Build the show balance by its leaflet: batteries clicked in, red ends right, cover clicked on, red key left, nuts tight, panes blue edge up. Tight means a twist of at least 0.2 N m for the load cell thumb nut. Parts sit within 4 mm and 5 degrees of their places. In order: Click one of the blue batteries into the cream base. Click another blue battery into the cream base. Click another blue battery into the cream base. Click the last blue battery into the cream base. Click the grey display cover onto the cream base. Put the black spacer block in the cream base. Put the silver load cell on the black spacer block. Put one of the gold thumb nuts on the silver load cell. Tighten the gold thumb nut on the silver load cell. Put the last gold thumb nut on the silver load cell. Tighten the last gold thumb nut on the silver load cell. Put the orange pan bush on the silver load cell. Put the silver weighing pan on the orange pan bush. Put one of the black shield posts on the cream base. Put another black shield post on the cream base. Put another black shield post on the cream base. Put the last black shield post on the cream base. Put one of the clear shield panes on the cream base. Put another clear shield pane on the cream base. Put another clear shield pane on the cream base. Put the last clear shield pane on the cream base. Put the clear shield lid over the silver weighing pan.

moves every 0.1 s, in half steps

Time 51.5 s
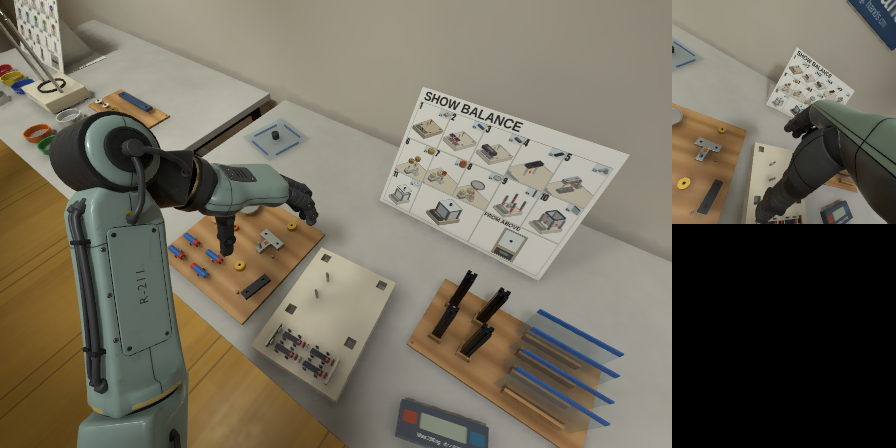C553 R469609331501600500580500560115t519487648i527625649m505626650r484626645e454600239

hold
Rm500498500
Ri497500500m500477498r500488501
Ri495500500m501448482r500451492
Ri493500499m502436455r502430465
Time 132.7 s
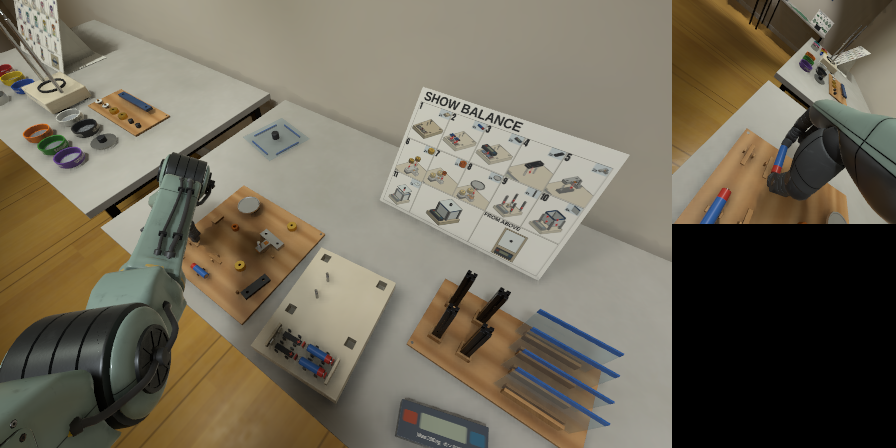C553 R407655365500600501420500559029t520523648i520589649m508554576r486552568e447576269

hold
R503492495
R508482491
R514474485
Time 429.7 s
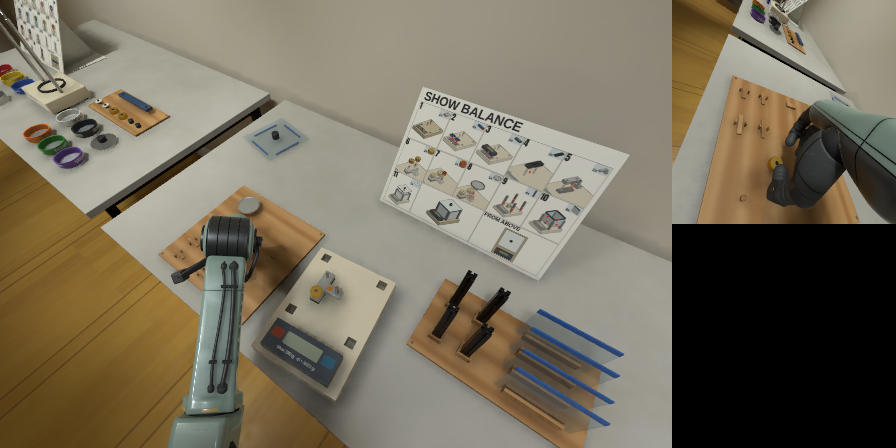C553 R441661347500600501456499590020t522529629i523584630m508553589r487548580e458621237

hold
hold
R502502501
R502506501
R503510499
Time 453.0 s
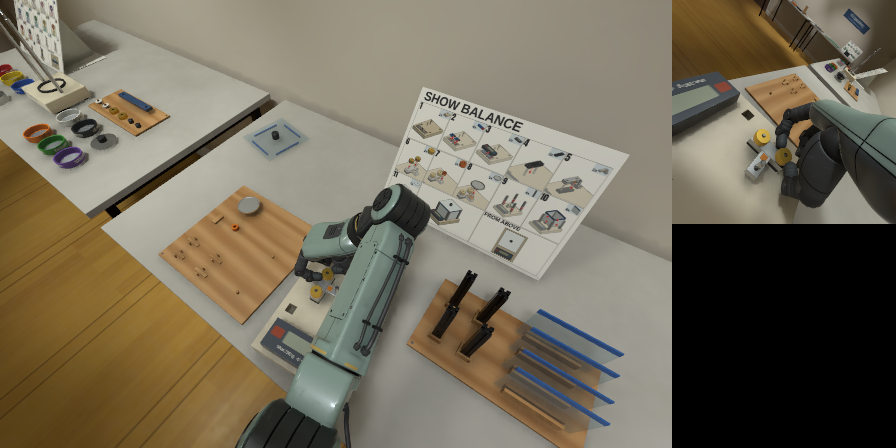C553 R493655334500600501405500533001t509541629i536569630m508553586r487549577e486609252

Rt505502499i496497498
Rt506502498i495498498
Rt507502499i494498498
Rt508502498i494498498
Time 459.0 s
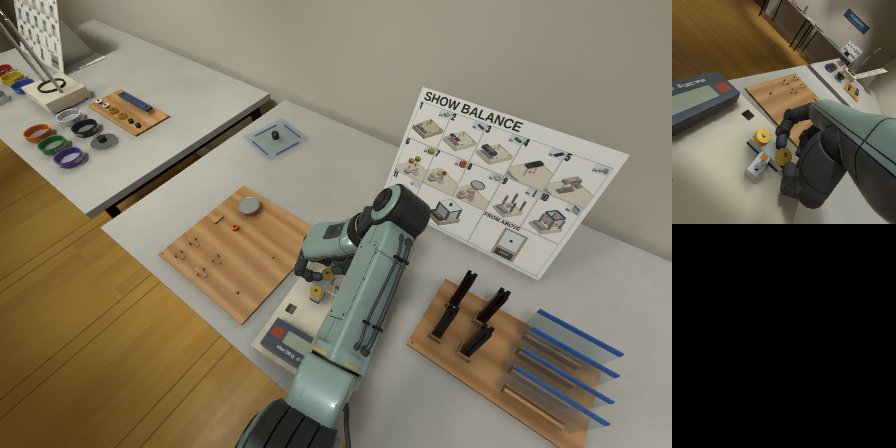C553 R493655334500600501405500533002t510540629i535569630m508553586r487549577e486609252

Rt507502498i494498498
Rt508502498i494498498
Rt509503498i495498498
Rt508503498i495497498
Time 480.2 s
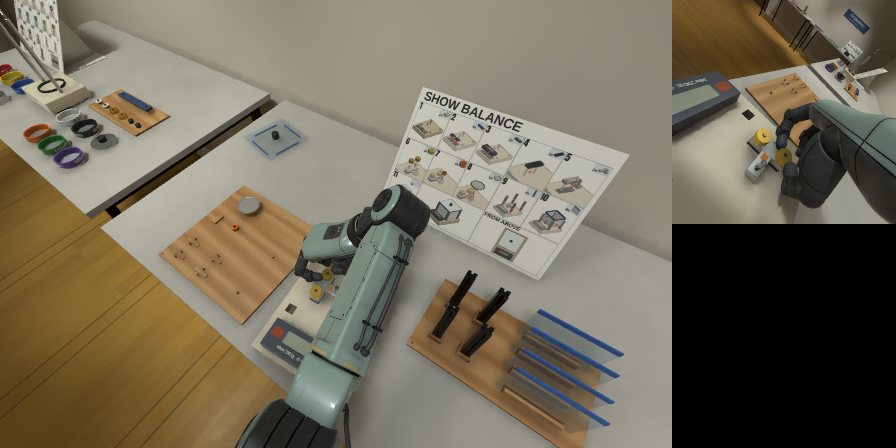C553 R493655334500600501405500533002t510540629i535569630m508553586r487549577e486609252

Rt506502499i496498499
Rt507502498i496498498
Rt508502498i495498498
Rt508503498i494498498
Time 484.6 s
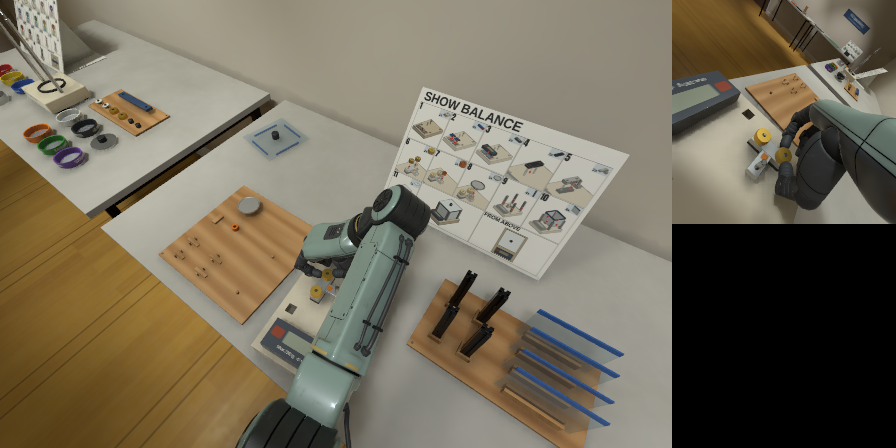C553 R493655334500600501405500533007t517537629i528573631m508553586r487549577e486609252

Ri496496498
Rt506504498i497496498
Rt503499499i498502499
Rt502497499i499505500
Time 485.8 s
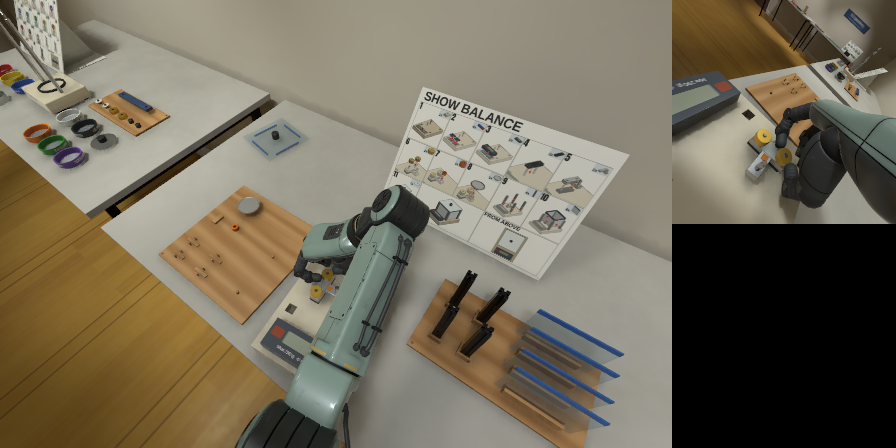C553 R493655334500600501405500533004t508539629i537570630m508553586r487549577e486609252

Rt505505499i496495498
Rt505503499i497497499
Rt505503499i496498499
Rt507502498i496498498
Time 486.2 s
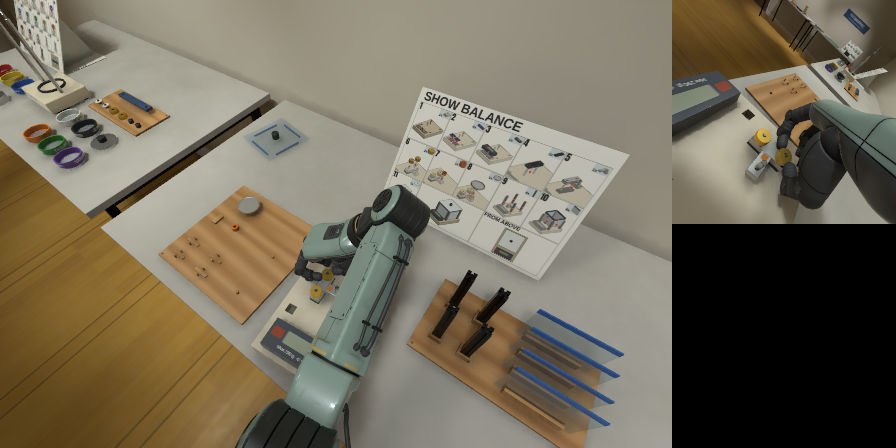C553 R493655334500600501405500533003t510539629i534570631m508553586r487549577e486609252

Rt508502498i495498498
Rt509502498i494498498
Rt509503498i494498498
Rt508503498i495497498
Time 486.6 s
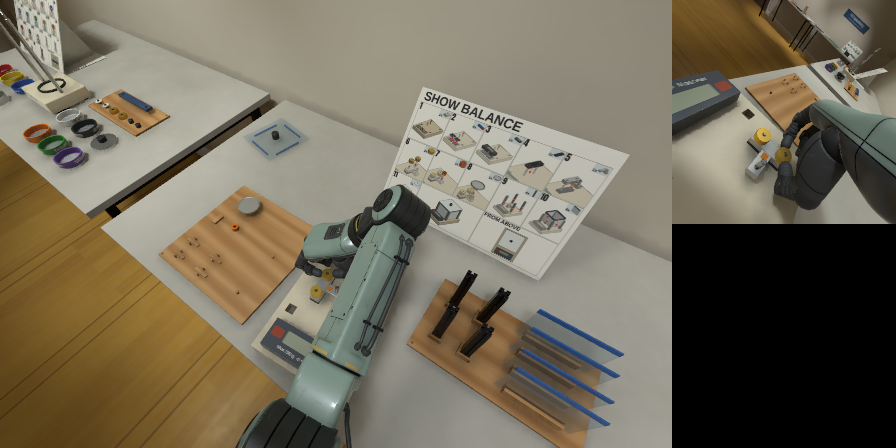C553 R493655334500600501405500533008t518537630i527574631m508553586r487549577e486609252

Rt507504498i497496498
Rt504499499i498501499
Rt502498499i499504500
Rt501498499i500505500
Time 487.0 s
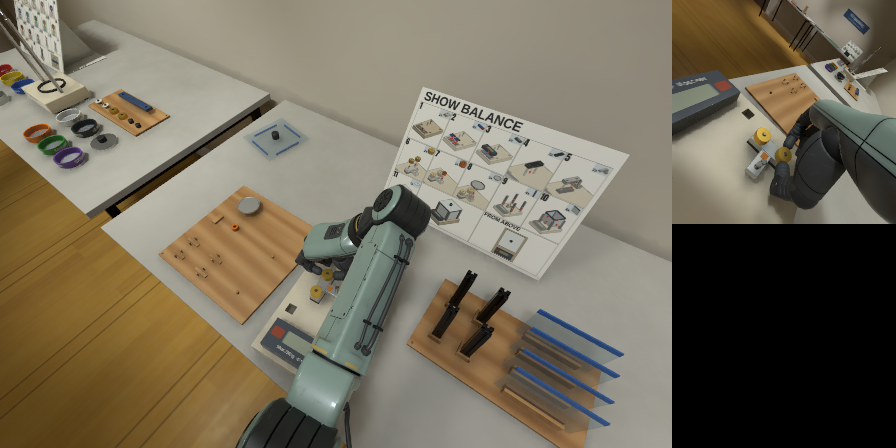C553 R493655334500600500405500533012t521534629i524577631m508553586r487549577e486609252

Rt498499499i503503500
Rt492500500i508499500
Rt487502500i512496500
Rt487504500i511494500
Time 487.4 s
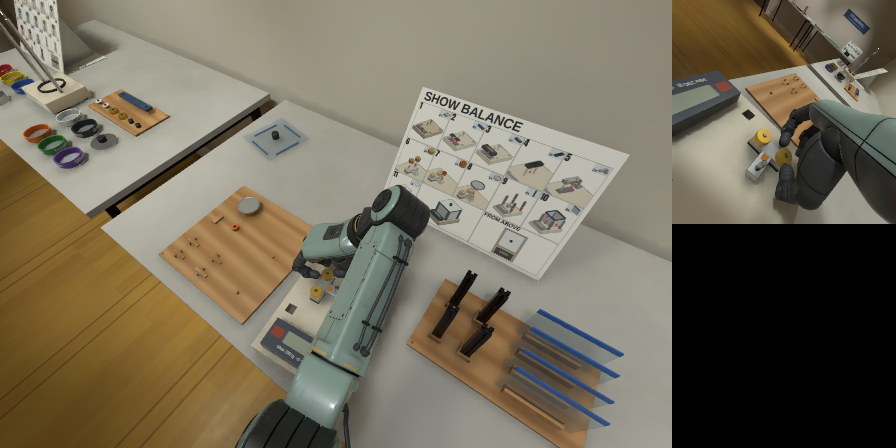C553 R493655334500600501405500533011t511534629i534576631m508553586r487549577e486609252

Rt494505500i506494500
Rt500506500i500494499
Rt504507499i496493498
Rt506506499
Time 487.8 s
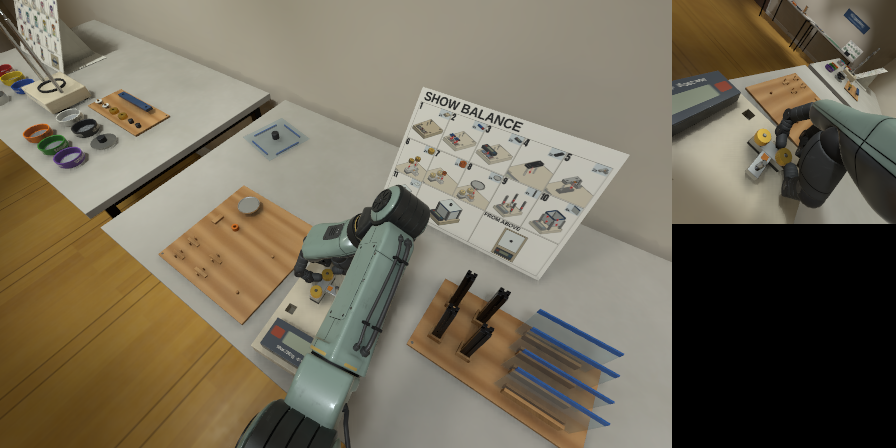C553 R493655334500600501405500533002t509540629i536569630m508553586r487549577e486609252

Rt505504499i496496499
Rt505503499i496497499
Rt506503498i495498498
Rt508502498i495498498
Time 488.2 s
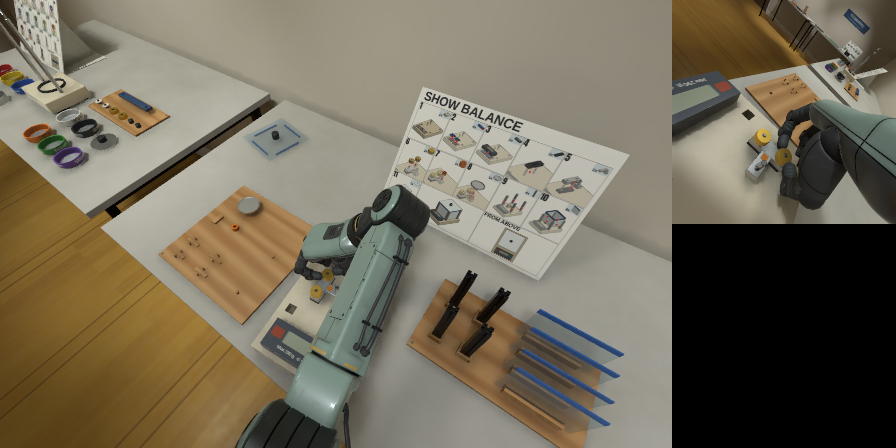C553 R493655334500600501405500533004t511538629i532571631m508553586r487549577e486609252

Rt509502498i495498498
Rt509503498i495498498
Rt508503498i495497498
Rt508504498i496496498
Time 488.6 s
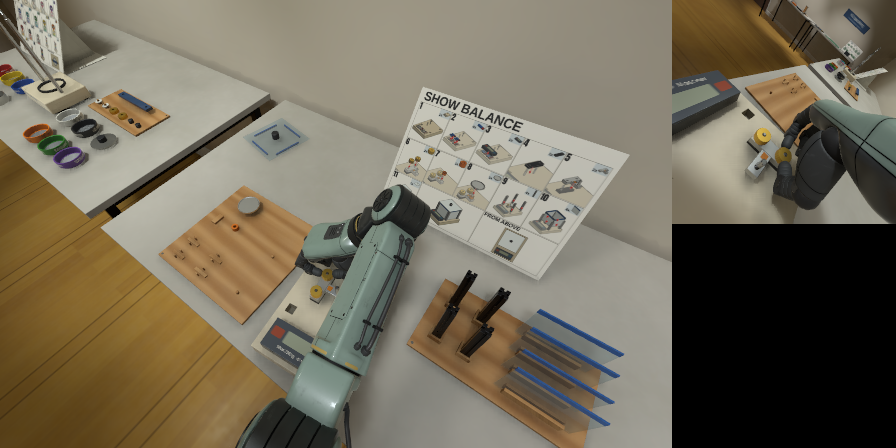C553 R493655334500600500405500533008t519536630i526574631m508553586r487549577e486609252

Rt504499499i497500499
Rt503499499i499502500
Rt502498499i500505500
Rt500498499i502504500
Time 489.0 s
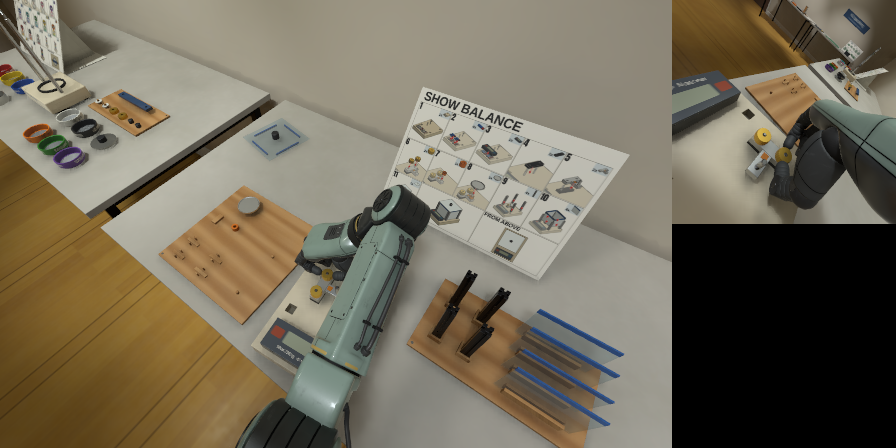C553 R493655334500600500405500533012t522534629i524577631m508553586r487549577e486609252

R498500499t494499500i506501500
Rt488501500i511497500
Rt486504500i512495500
Rt491505500i508495500
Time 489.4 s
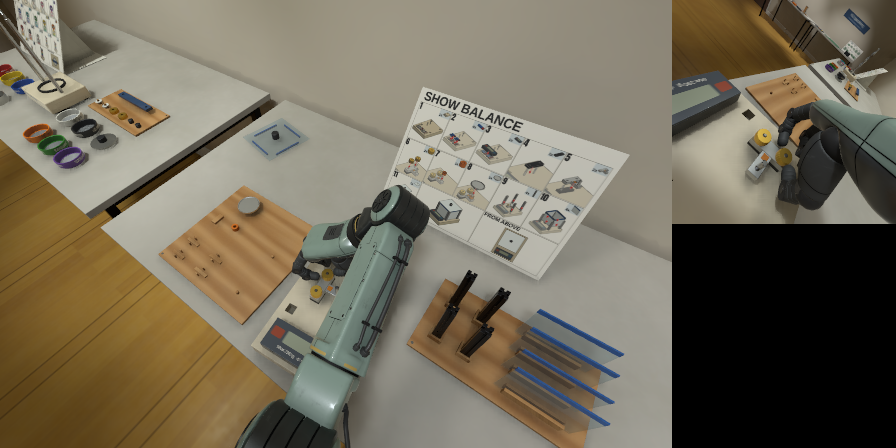C553 R493655334500600501405500533009t509535629i537575631m508553586r487549577e486609252

Rt498506499i502494499
Rt503507499i497493498
Rt505507499i496493498
Rt505504500
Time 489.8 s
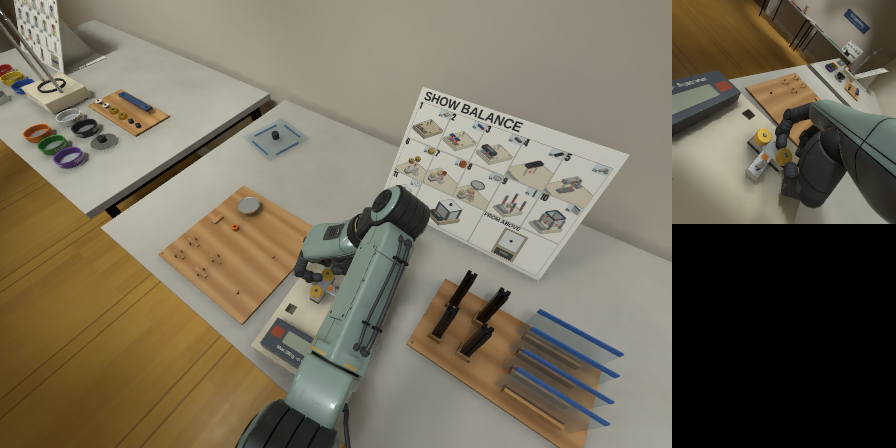C553 R493655334500600501405500533001t509541629i536569630m508553586r487549577e486609252

Rt505503499i497497499
Rt506502499i496498499
Rt507502498i495498498
Rt508502498i494499498
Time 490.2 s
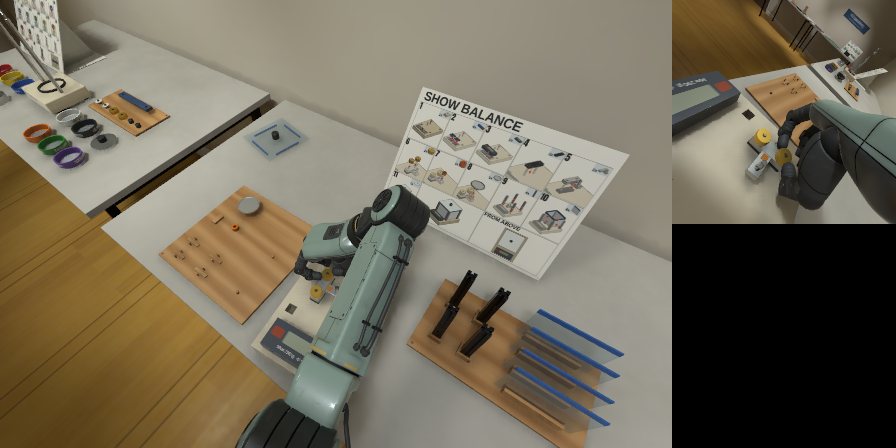C553 R493655334500600500405500533004t512538629i533570631m508553586r487549577e486609252

Rt509503498i494498498
Rt509503498i494497498
Ri495496498
Rt506504498
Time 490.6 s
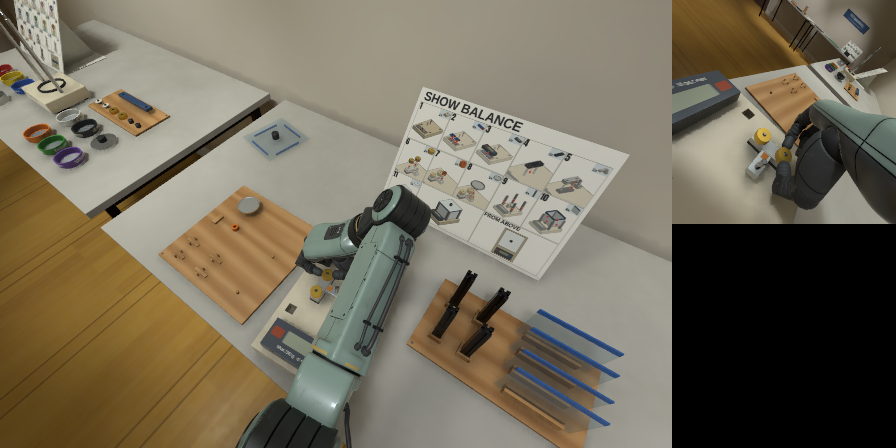C553 R493655334500600500405499533008t520536630i525574631m508553586r487549577e486609252

Rt503499499i498501500
R498500499t503498499i500505500
Rt501498499
Rt496499500i504503500
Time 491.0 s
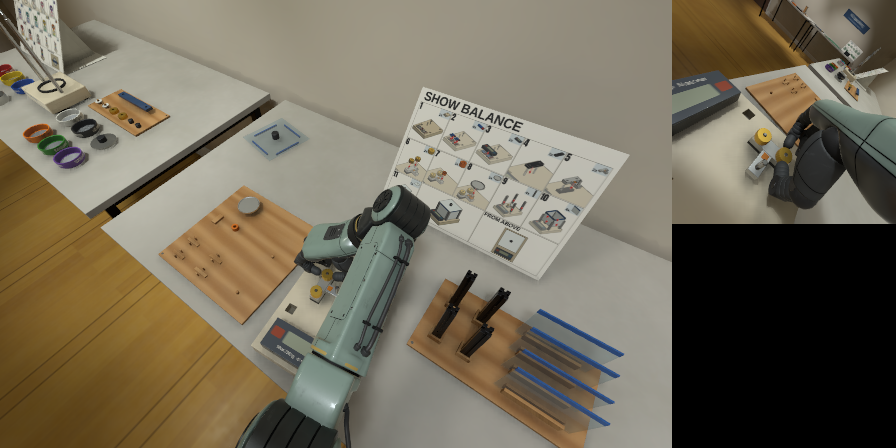C553 R493655334500600500405500533013t522533629i524578631m508553586r487549577e486609252

Rt490500500i509499500
Rt487503500i513496500
Rt488504500i510495500
Rt495505499i505494499
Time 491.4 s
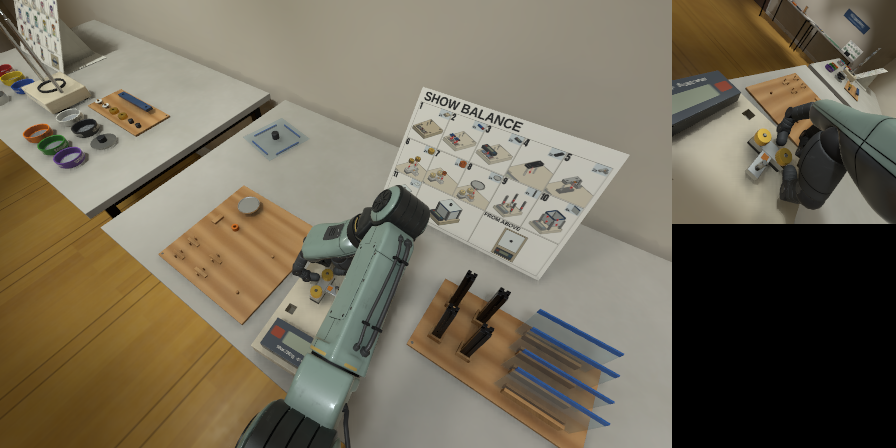C553 R493655334500600501405500533008t508536629i538574631m508553586r487549577e486609252

Rt501506499i499493499
Rt505507499i496493498
Rt505505500
Rt505504499i497497499
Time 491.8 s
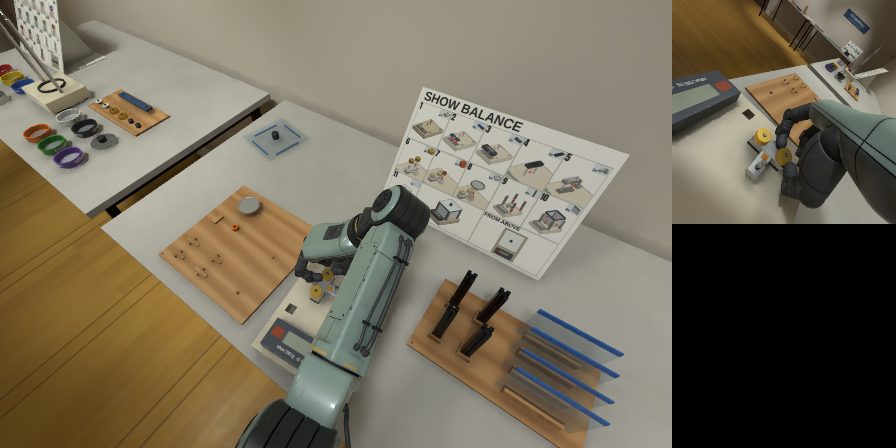C553 R493655334500600501405500533002t510540629i536569630m508553586r487549577e486609252

Rt505503499i496497499
Rt506502499i495498499
Rt508502498i495498498
Rt508502498i494498498
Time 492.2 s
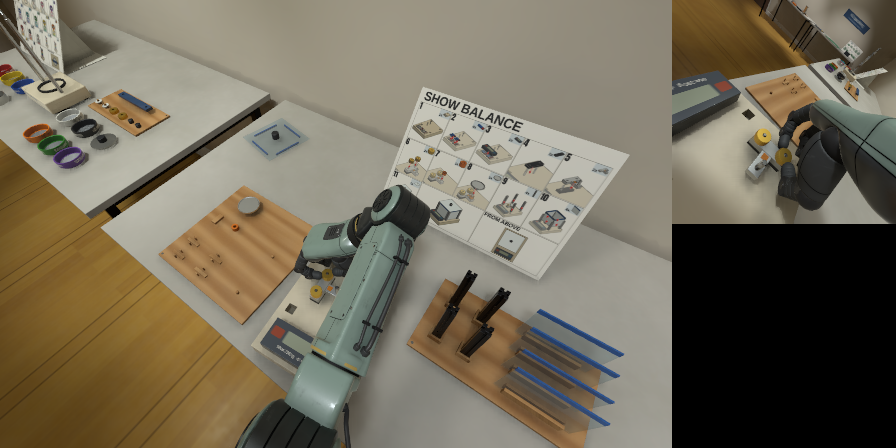C553 R493655334500600501405500533005t513538629i532571631m508553586r487549577e486609252

Rt509503498i494498498
Rt509503498i495497498
Ri497496498
Rt504499499i498500499
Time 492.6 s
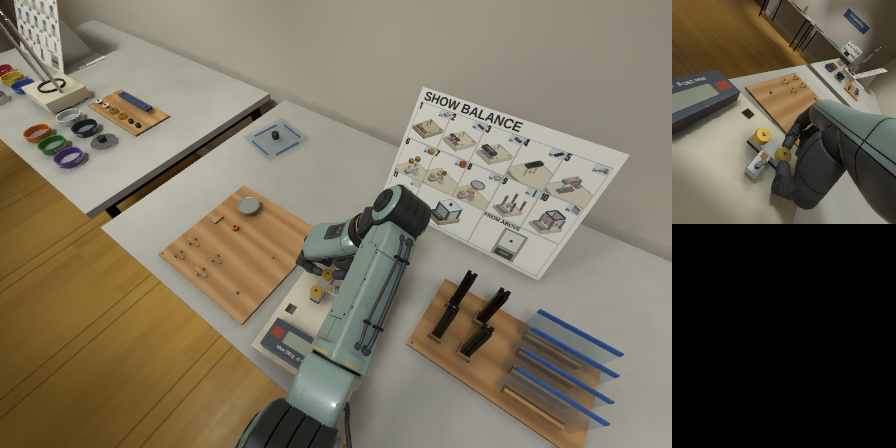C553 R494655334500600501405500533009t521536629i525574631m508553586r487549577e486609252

Rt503498499i499503499
Rt502497499i500505499
Rt499498499i502503500
Rt493500500i507501501
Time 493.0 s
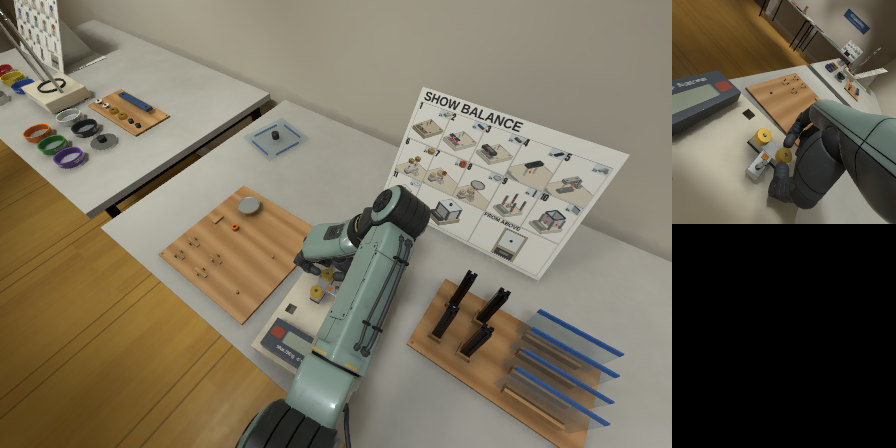C553 R493655334500600500405500533014t521533629i525578630m508553586r487549577e486609252

Rt487502500i511497500
Rt487504500i512494500
Rt492505500i507494500
Rt499506500i501494500
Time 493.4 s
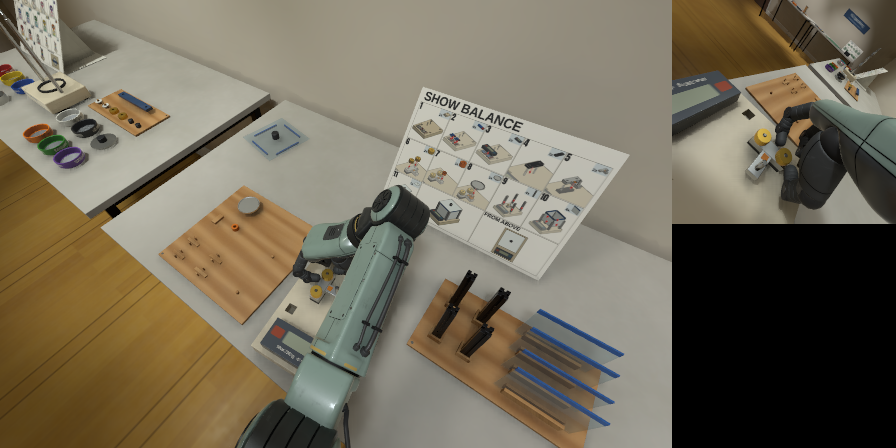C553 R493655334500600501405500533007t507537629i538572631m508553586r487549577e486609252

Rt504507499i497493498
Rt505507499i496493498
Rt505504499i496496498
Rt505503499
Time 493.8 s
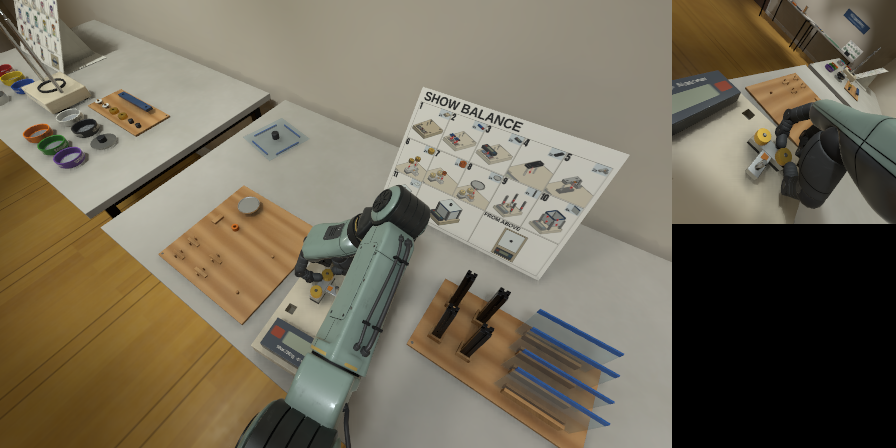C553 R493655334500600501405500533002t510540629i536569630m508553586r487549577e486609252

Rt506502498i495498498
Rt507502498i495498498
Rt508502498i494498498
Rt509503498i495498498
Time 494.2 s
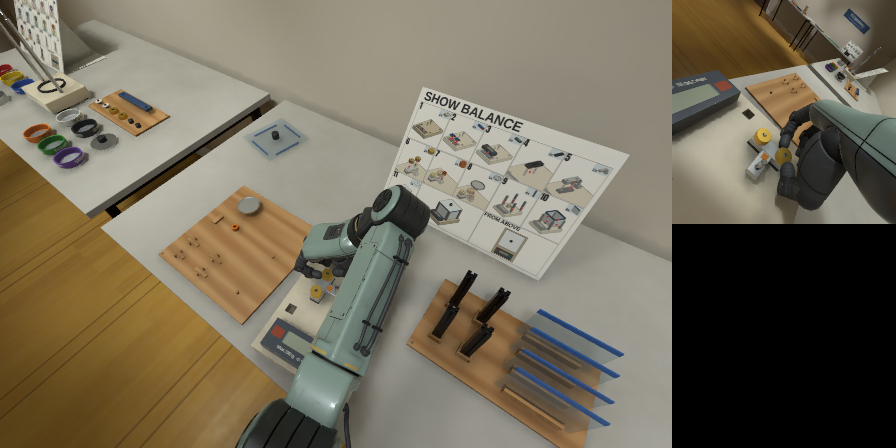C553 R493655334500600500405500533006t515538629i530573631m508553586r487549577e486609252

Rt509503498i495497498
Rt508503498i496496498
hold
Rt503499500i498502500
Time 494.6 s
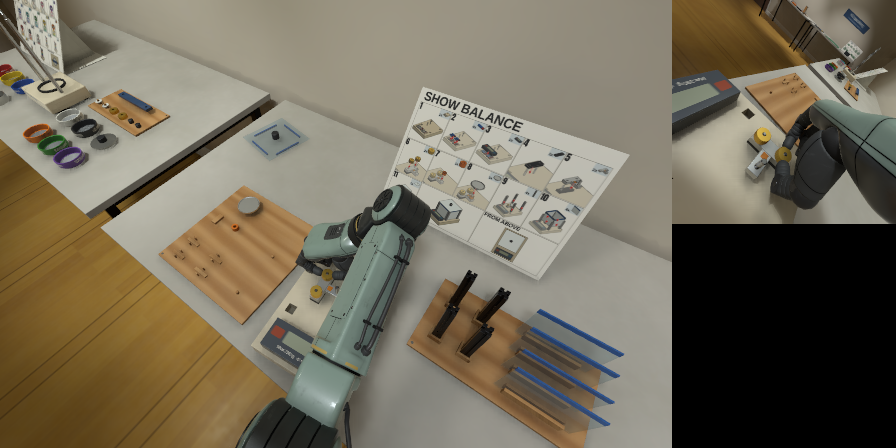C553 R493655334500600500405500533008t521536629i525574631m508553586r487549577e486609252

Rt501497499i499505500
Rt500497499i501504500
Rt495499499i505502499
Rt489501500i510498500
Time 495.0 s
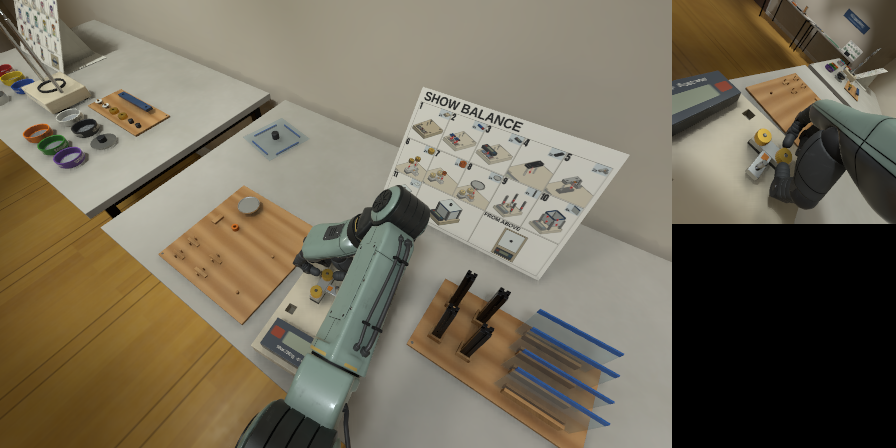C553 R493655334500600501405500533013t519533629i527578630m508553586r487549577e486609252

Rt486503500i512495500
Rt490504500i509494500
Rt496505500i503494500
Rt502507500i498494499
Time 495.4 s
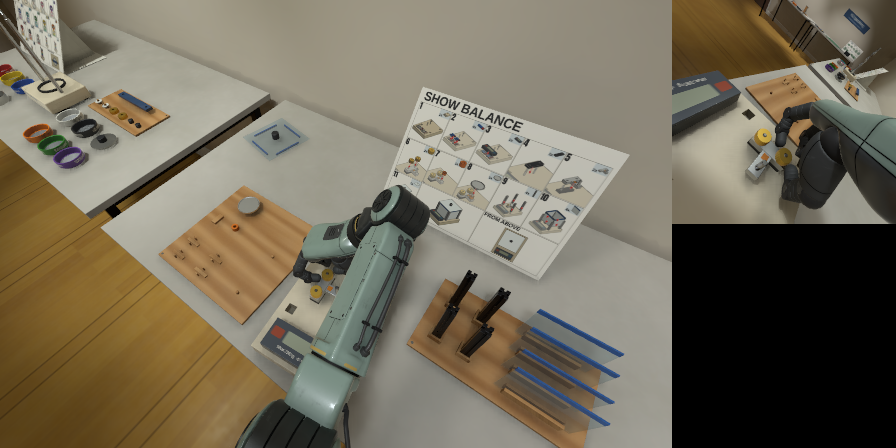C553 R493655334500600501405500533005t507538629i538571631m508553586r487549577e486609252

Rt505508499i496493498
Rt505505499
Rt505503499i497497499
Rt506502499i496498499
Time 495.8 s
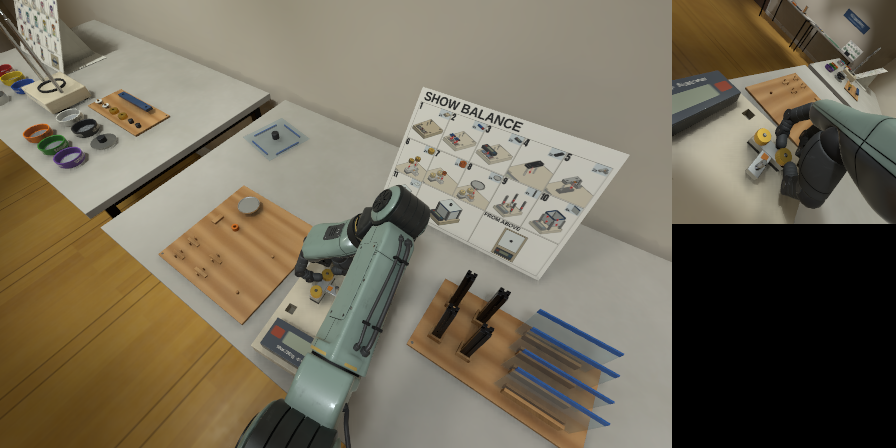C553 R493655334500600501405500533002t510540629i536569630m508553586r487549577e486609252

Rt507502498i495498498
Rt508502498i495498498
Rt508503498i494498498
Rt508503498i494498498
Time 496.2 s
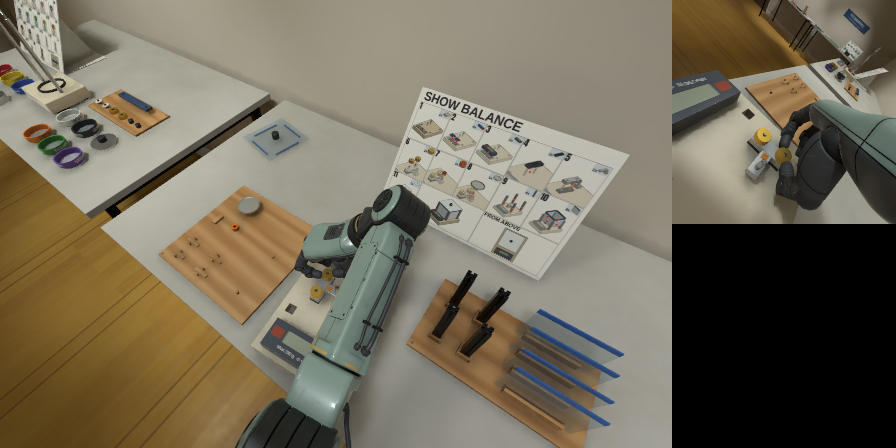C553 R493655334500600500405500533007t516537629i529573631m508553586r487549577e486609252

Rt508503498i495497498
Rt507504498i496496498
Rt504499499i498501499
Rt503498499i499504500
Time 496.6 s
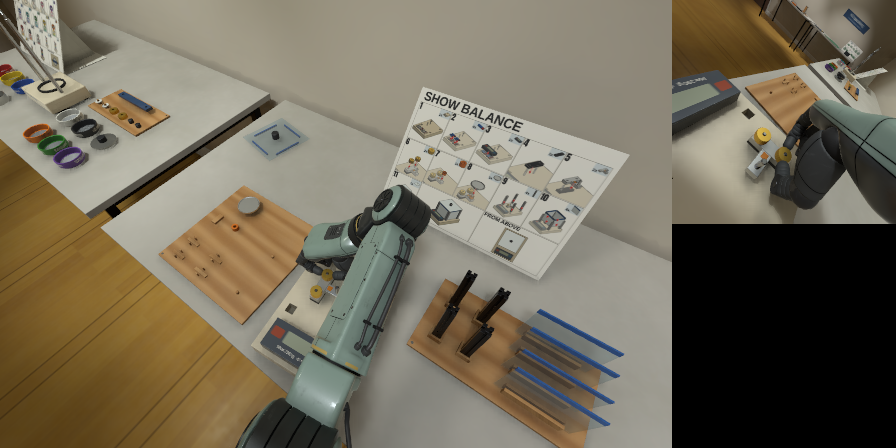C553 R493655334500600500405500533010t521535629i524575631m508553586r487549577e486609252

Rt501497499i500505500
Rt497498499i503503500
Rt491500500i508500500
Rt487503500i512496500
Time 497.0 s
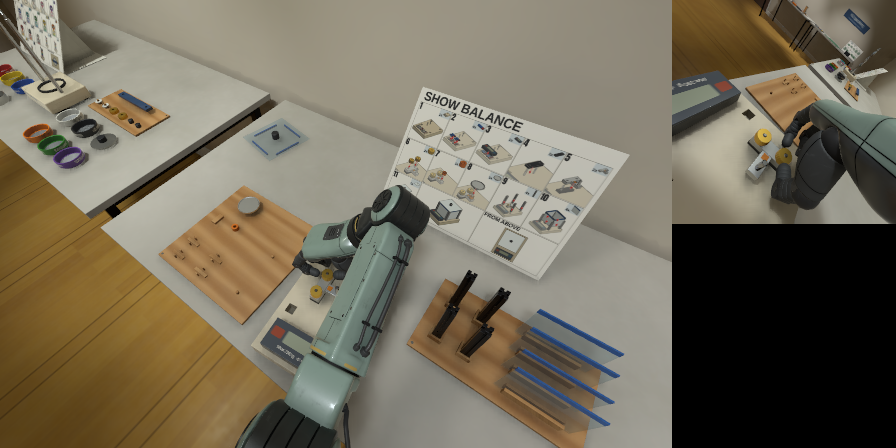C553 R493655334500600501405500533014t519533629i527578631m508553586r487549577e486609252

Rt488504500i511494500
Rt494505500i506494500
Rt500506500i500494499
Rt504507499i496493498
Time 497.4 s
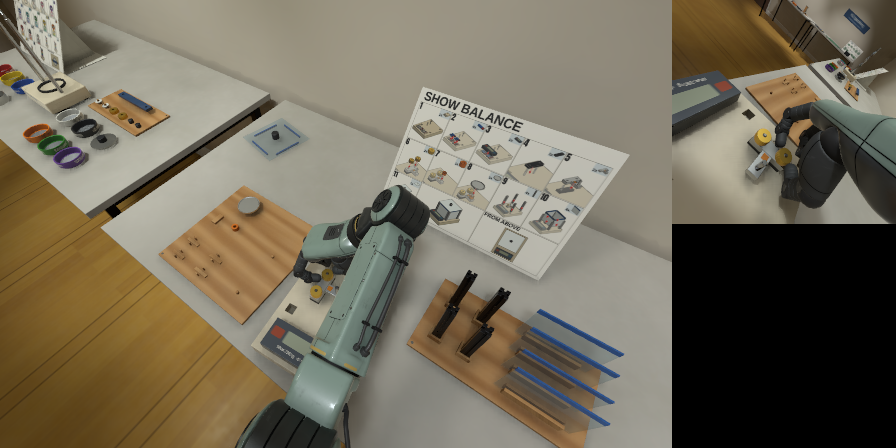C553 R493655334500600501405500533004t508539629i537570630m508553586r487549577e486609252

Rt505506499i496494498
Rt505504499i497496499
Rt505503499i496497499
Rt506503498i496498498
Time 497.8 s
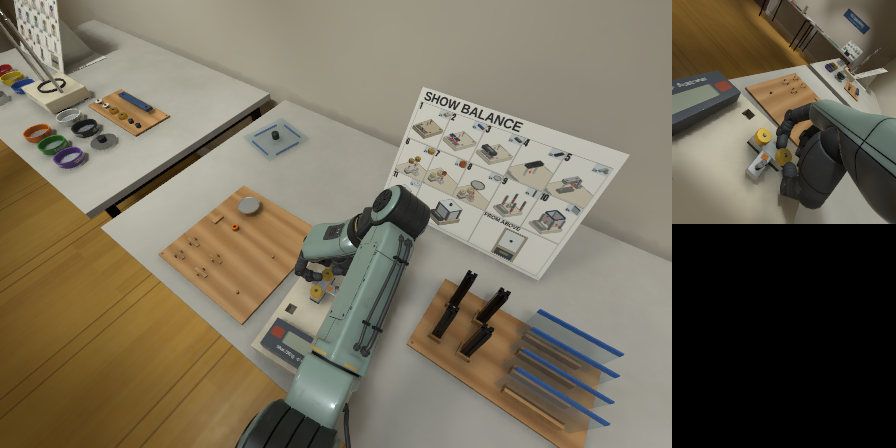C553 R493655334500600501405500533003t510540629i535570631m508553586r487549577e486609252

Rt507502498i495498498
R500502500t509502498i495498498
Rt509503498i494498498
Rt509503498i495497498
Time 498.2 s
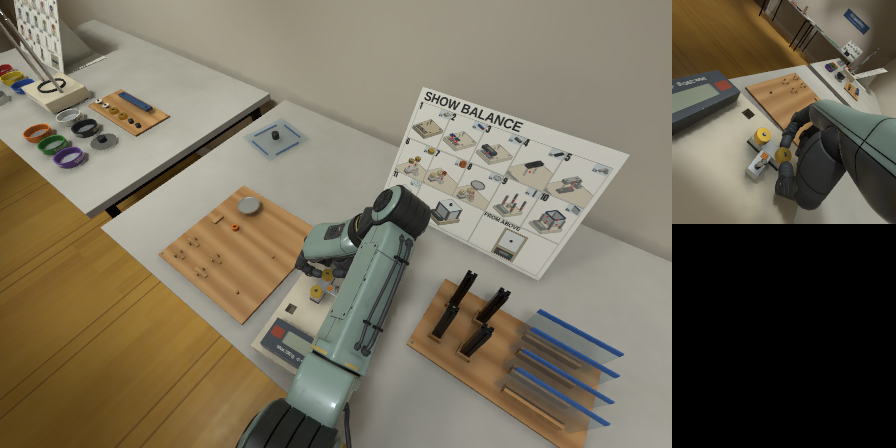C553 R493655334500600501405500533007t517537629i528574631m508553586r487549577e486609252

Rt508504498i496496498
Rt504499500i497500500
Rt503498499i498502499
Rt502497499i500505500
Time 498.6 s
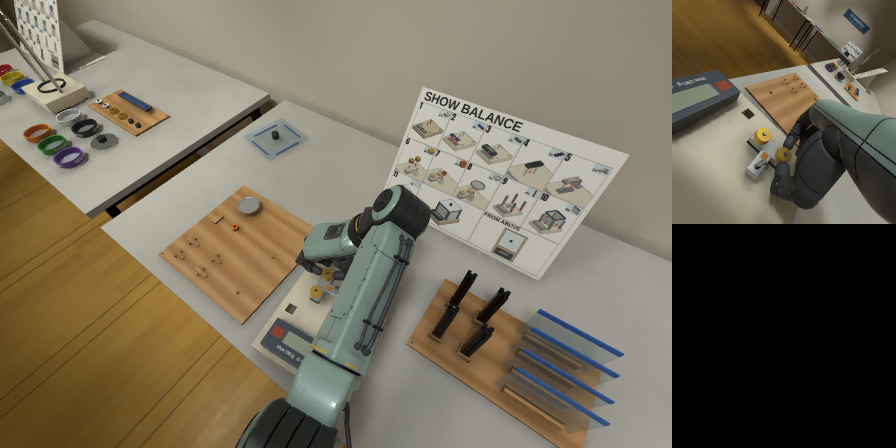C553 R493655334500600500405500533011t521534629i524576630m508553586r487549577e486609252

Rt500498499i502504500
Rt494500500i506501500
Rt489502500i511497500
Rt487504500i512494500
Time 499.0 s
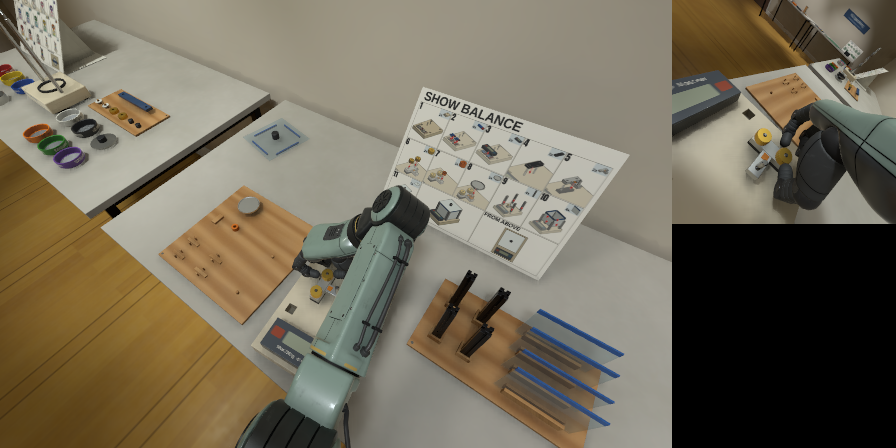C553 R493655334500600501405500533012t514534629i533577631m508553586r487549577e486609252

Rt491504500i508494500
Rt497505500i502494499
Rt503507499i497494498
Rt505507498i496493498
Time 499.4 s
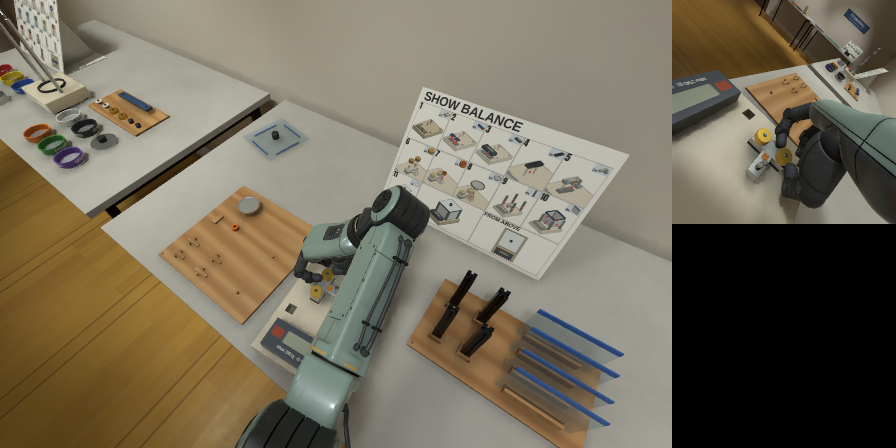C553 R493655334500600501405500533002t509540629i536569630m508553586r487549577e486609252

Rt505505499i496496499
hold
Rt505503499
Ri497497498
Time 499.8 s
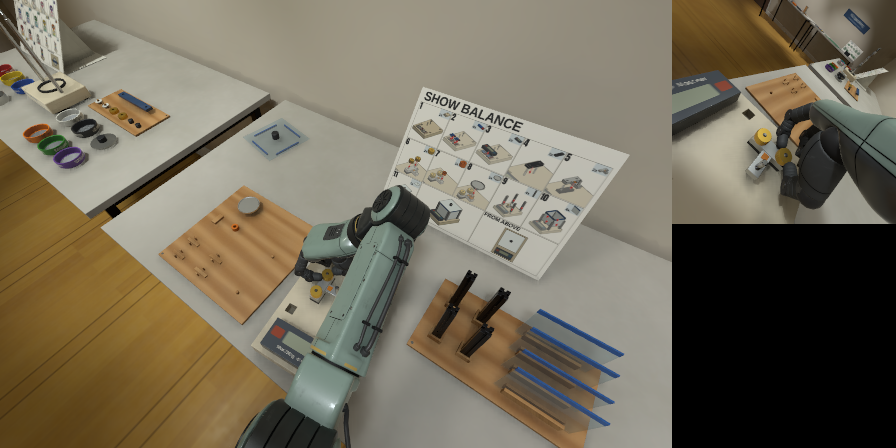C553 R493655334500600501405500533003t510539629i535570631m508553586r487549577e486609252

Rt506503498i497497498
Rt506503498i496498498
Rt506503498i496497498
Rt506503498
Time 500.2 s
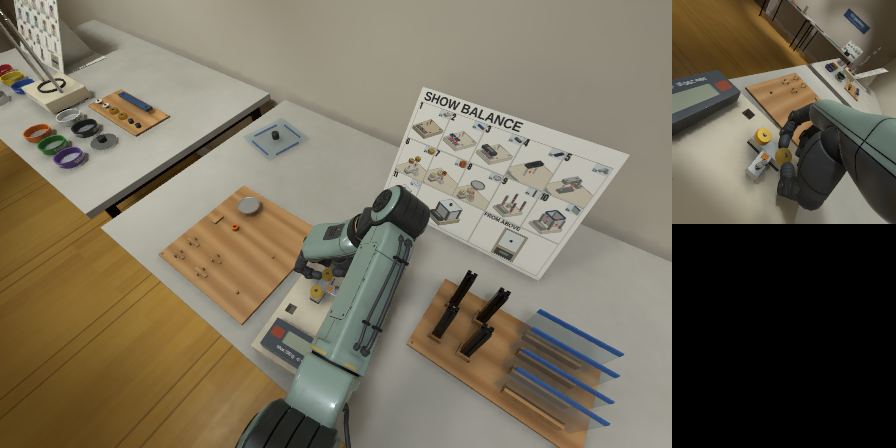C553 R493655334500600500405500533006t514538629i531572631m508553586r487549577e486609252

Ri497497498
Rt503503498i499497498
Rt500500499i500501499
Rt499498500i502504500
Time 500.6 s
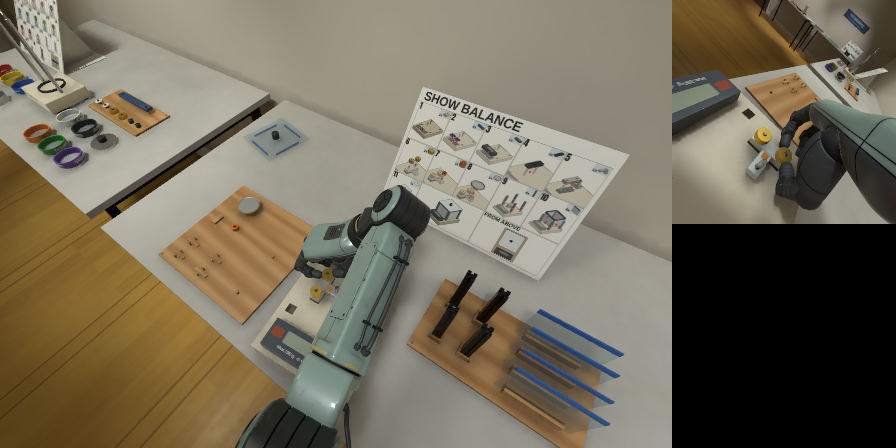C553 R493656334500600500405500533008t515537629i531574630m508553586r487549577e486609252

Rt499497500
Rt502497500i499504500
Rt505498500i495503500
Rt507499500i493502500
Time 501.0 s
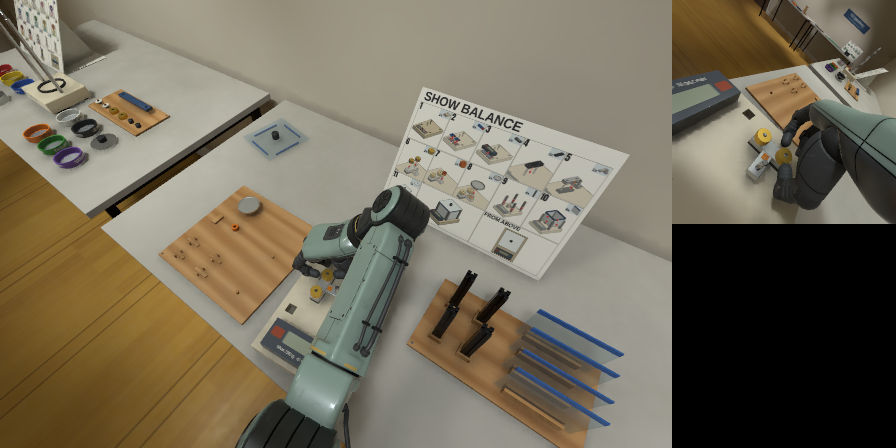C553 R493655334500600501405500533013t518533629i528578630m508553586r487549577e486609252

Rt499500500i501500500
Rt499500500i501500500m500500501r500500501
Rt502499500i497502500m500500503r500499502
Rt505499500i496502500r500499502
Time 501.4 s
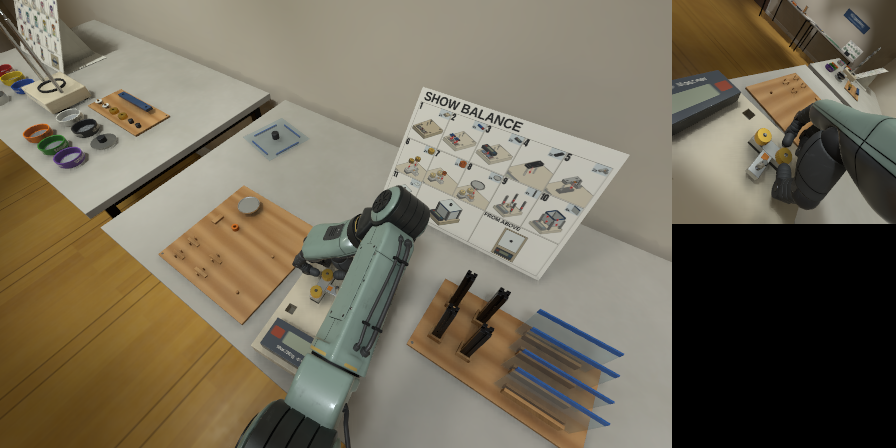C553 R493655334500600501405500533015t520533629i526580631m508553588r487548579e486609252

hold
Ri498500500r500500501
Ri498500500
hold
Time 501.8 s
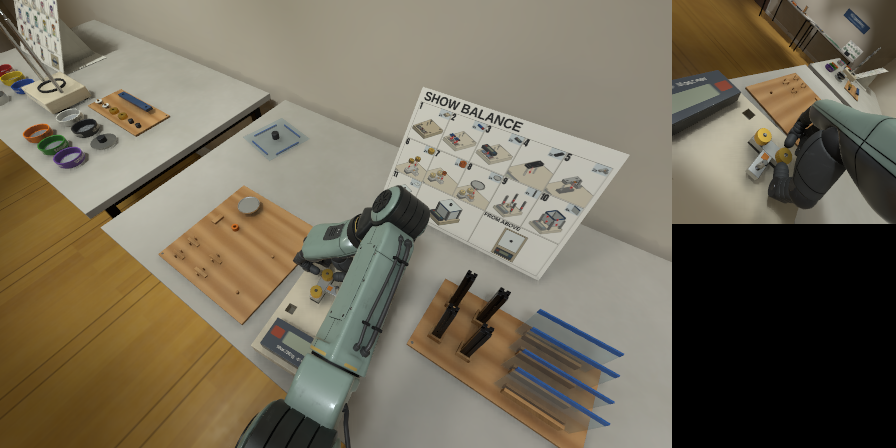C553 R493655334500600501405500533015t522532629i523580631m508553589r487548580e486609252

hold
hold
hold
hold
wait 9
